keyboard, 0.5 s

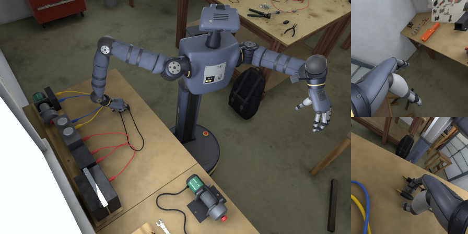R -298 1233 1001, -3 100 7, 92 0 39, 35, tips 15 22 124, 24 72 126, 6 71 125, -10 40 66, -22 39 60. L 577 787 626, 0 100 0, -36 0 93, 96, tips 15 12 123, 21 -106 124, 4 -106 125, -13 -107 122, -28 -104 102. Base. Camera 1248, 4 79 61, 100 -5 0

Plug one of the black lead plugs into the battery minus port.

R> x19 thumb 0 9 0 index -1 -12 -1 middle 0 -9 -1
